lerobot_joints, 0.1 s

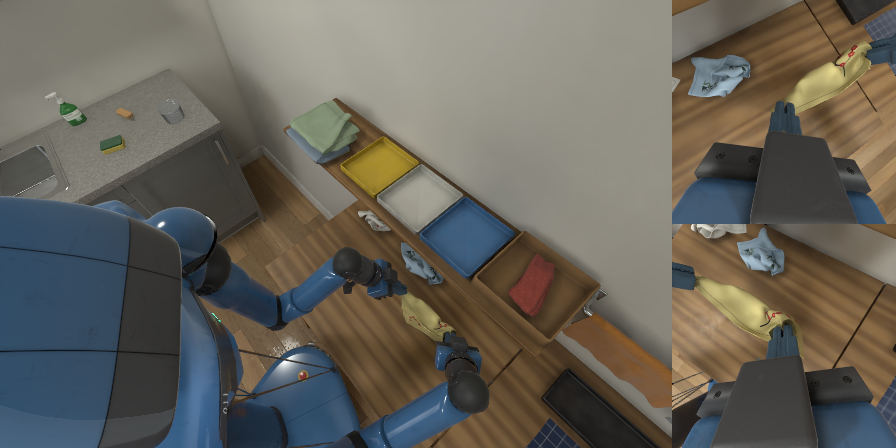R joints -2 16 119 32 -106 -36, 546 -84 227, 36 52 -77, 82 -57 0, 2. L joints -12 5 135 10 -101 -10, 499 89 230, 56 -29 -77, -45 -89 1, 2. Torso joints 659. Base. Camera 260 -185 1138, 15 52 -84, 91 -41 -9
{"right_j1.pos": -2.4, "right_j2.pos": 15.8, "right_j3.pos": 119.0, "right_j4.pos": 31.6, "right_j5.pos": -105.9, "right_j6.pos": -36.5, "right_grip.pos": 2, "left_j1.pos": -11.8, "left_j2.pos": 4.5, "left_j3.pos": 135.2, "left_j4.pos": 10.1, "left_j5.pos": -101.1, "left_j6.pos": -9.7, "left_grip.pos": 2, "t1.pos": 658.5, "forward.pos": 0.0, "left.pos": 0.0, "turn_left.pos": 0.0}

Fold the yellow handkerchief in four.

{"right_j1.pos": -1.3, "right_j2.pos": 17.9, "right_j3.pos": 120.9, "right_j4.pos": 35.1, "right_j5.pos": -108.2, "right_j6.pos": -34.7, "right_grip.pos": 4, "left_j1.pos": -11.2, "left_j2.pos": 6.3, "left_j3.pos": 138.5, "left_j4.pos": 10.7, "left_j5.pos": -103.7, "left_j6.pos": -9.3, "left_grip.pos": 0, "t1.pos": 658.5, "forward.pos": 0.0, "left.pos": 0.0, "turn_left.pos": 0.0}
